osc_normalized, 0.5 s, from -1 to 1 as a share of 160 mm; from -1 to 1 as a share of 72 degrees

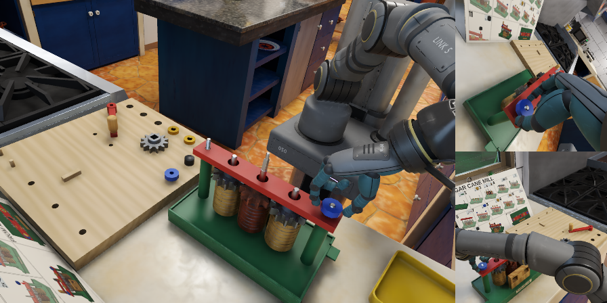R 501 204 165, -2 -1 -100, 34 -94 0, 19, tips 12 18 105, 13 61 105, 5 36 62. Base. Camera 846 267 471, -63 -48 -61, -67 74 11

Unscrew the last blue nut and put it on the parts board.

[0.000, 0.000, 0.000, 0.000, 0.000, 0.000, 1.00, 0.005, 0.088, -0.026, 0.012, -0.093, -0.026, 0.001, -0.001, -0.035, 0.000, 0.000, 0.000]
